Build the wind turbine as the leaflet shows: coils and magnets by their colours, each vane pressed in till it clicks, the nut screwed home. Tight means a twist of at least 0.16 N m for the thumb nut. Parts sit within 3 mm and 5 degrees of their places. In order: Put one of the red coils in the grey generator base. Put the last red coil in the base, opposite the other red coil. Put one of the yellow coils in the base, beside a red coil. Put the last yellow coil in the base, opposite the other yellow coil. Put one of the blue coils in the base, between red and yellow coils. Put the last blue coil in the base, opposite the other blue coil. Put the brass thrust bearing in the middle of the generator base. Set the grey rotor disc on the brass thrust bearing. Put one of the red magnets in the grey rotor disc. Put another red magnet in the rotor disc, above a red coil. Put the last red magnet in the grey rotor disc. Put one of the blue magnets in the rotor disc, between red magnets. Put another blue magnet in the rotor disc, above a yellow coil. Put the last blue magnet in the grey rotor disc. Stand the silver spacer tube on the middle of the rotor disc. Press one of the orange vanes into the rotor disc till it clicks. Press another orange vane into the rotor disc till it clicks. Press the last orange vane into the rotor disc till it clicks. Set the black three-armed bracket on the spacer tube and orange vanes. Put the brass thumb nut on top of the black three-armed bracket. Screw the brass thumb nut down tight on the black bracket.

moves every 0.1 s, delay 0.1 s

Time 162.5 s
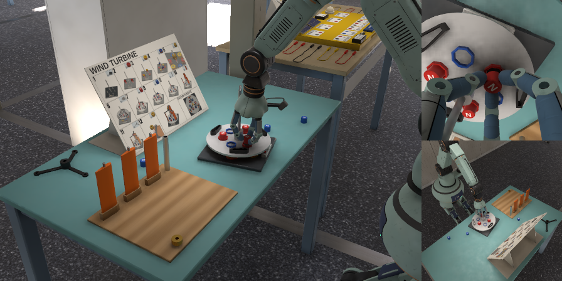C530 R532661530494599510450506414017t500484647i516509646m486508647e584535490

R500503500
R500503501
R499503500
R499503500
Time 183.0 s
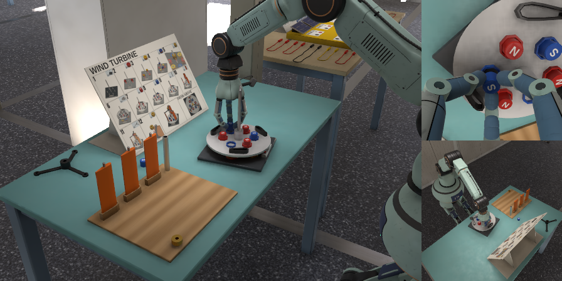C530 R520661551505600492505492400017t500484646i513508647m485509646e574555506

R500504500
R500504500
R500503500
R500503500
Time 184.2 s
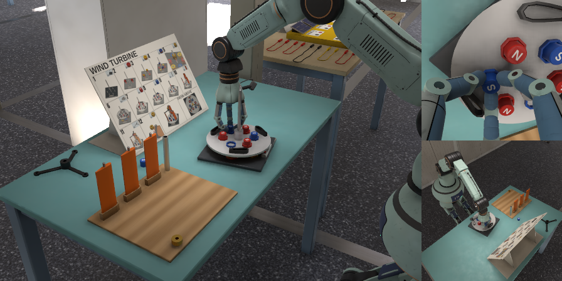C530 R520663551505600492505492400017t500484647i513508647m485508646e573556506

Rt500499500i501501500m499501500
Rt500496500i503502500m497501500
Rt500495500i504502500m496502500
hold
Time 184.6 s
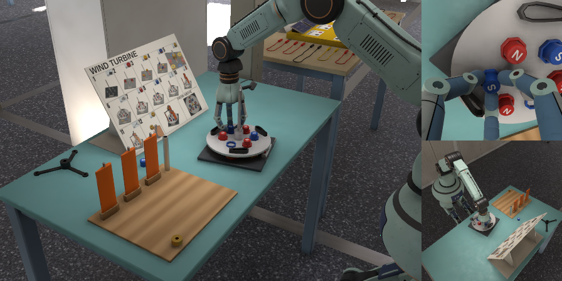C530 R520663551505600492505492400021t500482647i515509647m483509646e573556506

Ri503502500m499501500
Ri502501500
hold
hold
R500497500
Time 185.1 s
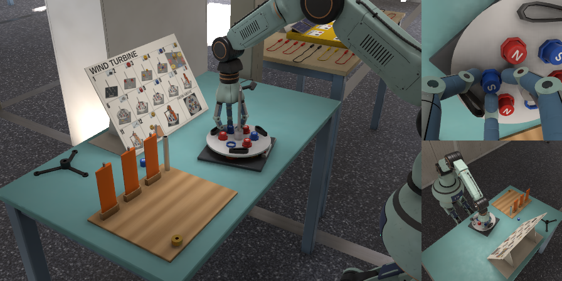C530 R521663551505600492505492400029t500478647i519511647m480511646e573556506

R500492500
R498485503
R495479507
R487479515
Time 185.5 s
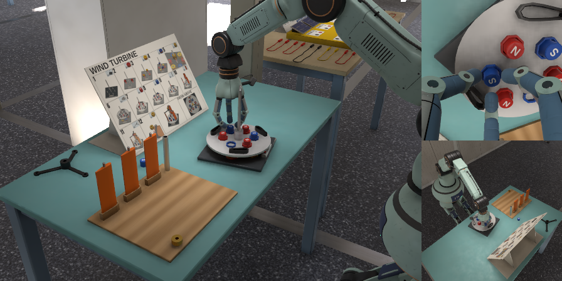C530 R520659552505600492505492400029t500478647i519511647m480511646e574555506

R478484522
R468491517
R461496506
R465499497501504500500
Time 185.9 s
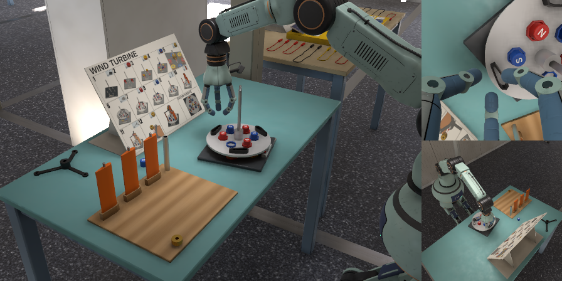C530 R509652559505600492505492400029t500478647i519511647m480511646e570563509

R473500494501508501500
R481500493502512501500
R487500493502514501500
R489499492502515501500
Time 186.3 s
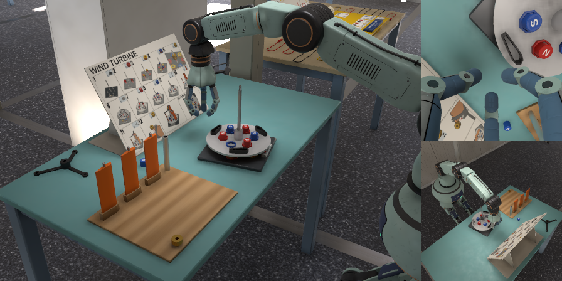C530 R498652557504600493491494401029t500478647i519511647m480511646e564573509

R489500492502516500500
R489500492502516500500
R489500491501515500500
R490500490502515501500
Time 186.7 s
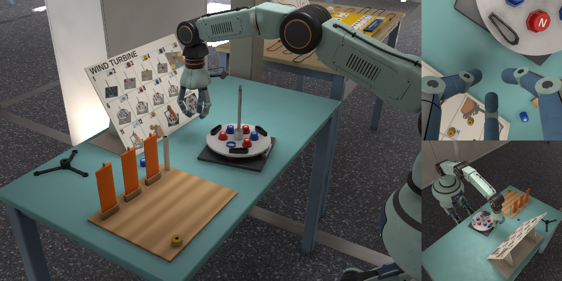C530 R493652553502600496468496405029t500478647i519511647m480511646e562574506

R490501491502516501500
R490500491502515500500
R490500491501514500500
R491500492501513500500
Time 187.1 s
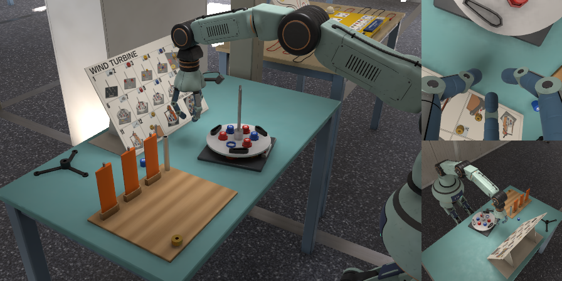C530 R489652549501600498447499415029t500478647i519511647m480511646e560574504

R493500494501510500500
R495500496501507501500
R498500497501504501500
hold
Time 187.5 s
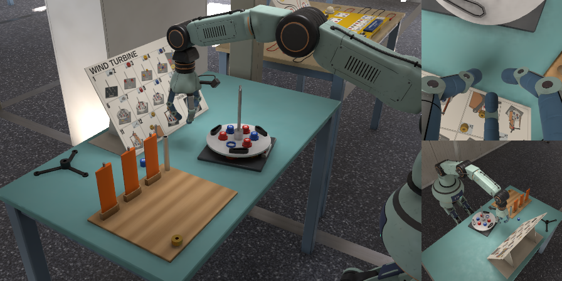C530 R486652547500600499436499423029t500478647i519511647m480511646e559574502

hold
hold
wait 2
R502500500 B501501500
R503500501 B502502500
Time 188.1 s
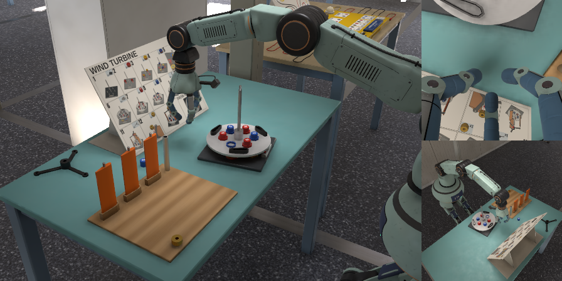C530 R486652546500600500435500424029t500478647i519511647m480511646e559573502

R503500501 B503502500
R504501500 B504503500
R505501500 B505503500
R506500500 B505503500
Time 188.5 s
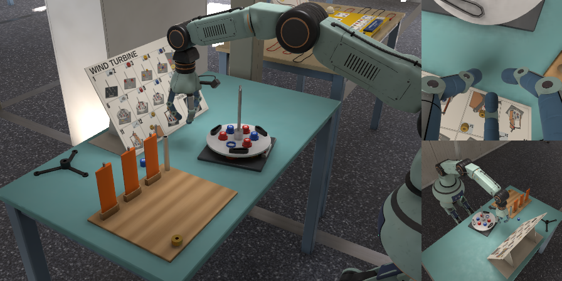C530 R486652546500600500435500424029t500478647i519511647m480511646e559571501

R507499501 B505504500
R508499501 B506505500
R508500500 B507505500
R508501501 B507505500
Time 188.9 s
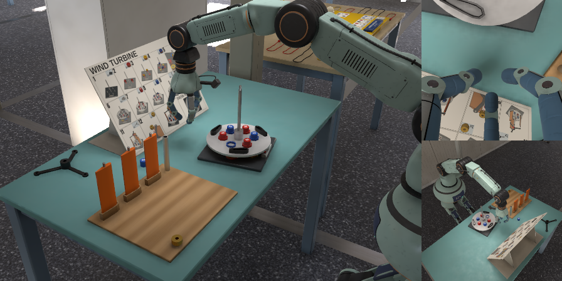C530 R486652546499600500435499424029t500478647i519511647m480511646e557567501

R510500502 B508506500
R511499501 B509506500
R511500501 B509507500
R512501502 B509507500
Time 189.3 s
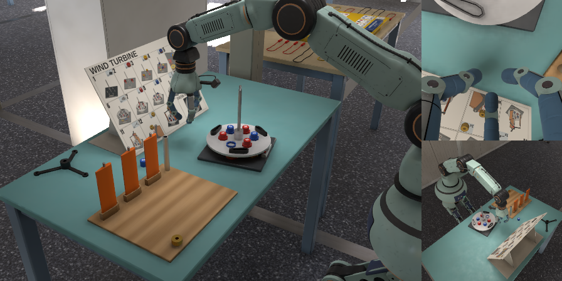C530 R486652546499600500436499424029t500478647i519511647m480511646e556563500

R513499501 B510507500
R513500501 B511508500
R513500502 B511509500
R514501501 B511509500
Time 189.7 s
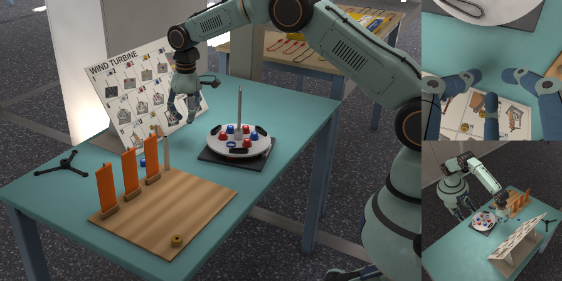C530 R486652546499600500436499424029t500478647i519511647m480511646e553558500

R515499501 B512508500
R516499502 B513509500
R515500502 B513509500
R515500501 B513509500
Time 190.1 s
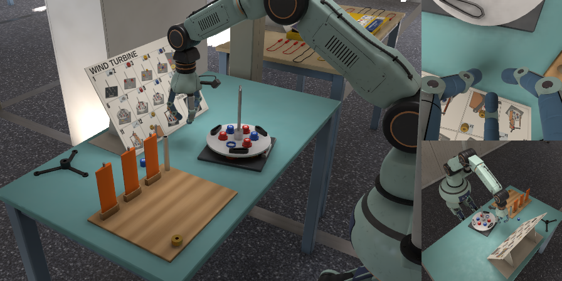C530 R486652547499600500436499424029t500478647i519511647m480511646e550554499

R516500501 B513510500
R517500502 B513510500
R516500501 B513510500
R516500502 B513510500
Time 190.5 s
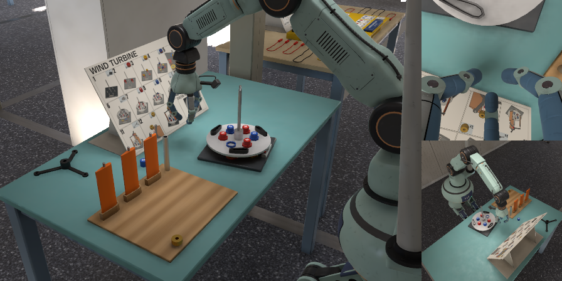C530 R486652546499600500436499424029t500478647i519511647m480511646e547549498

R518500502 B514510500
R517500502 B514510500
R517500502 B514510500
R517500502 B514510500
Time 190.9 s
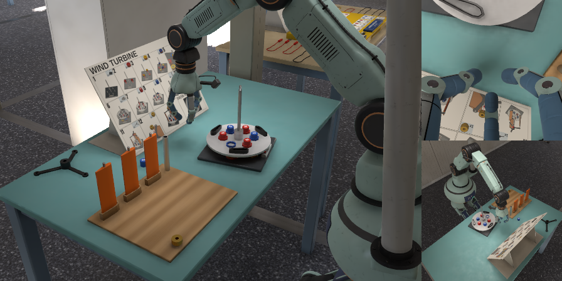C530 R486652546499600500435499424029t500478647i519511647m480511646e543546497

R517499502 B514510500
R517500501 B514510500
R517500501 B513510500
R517500502 B513510500
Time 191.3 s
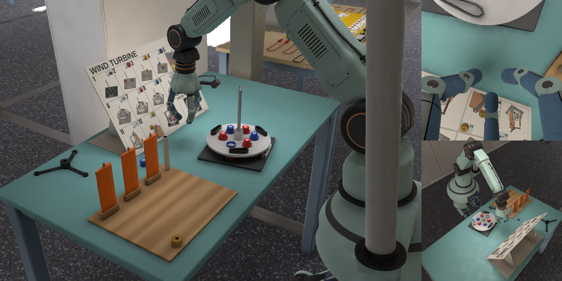C530 R486652546499600500436499424029t500478647i519511647m480511646e539542496

R517500502 B514510499
R516500502 B514510499
R515500502 B513510500
R516500501 B512510501
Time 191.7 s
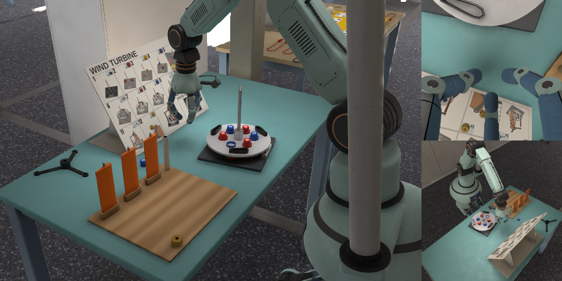C530 R486652547499600500435499424029t500478647i519511647m480511646e536539495

R516499501 B512509500
R514500501 B512508500
R514501502 B512508500
R514500502 B511508500
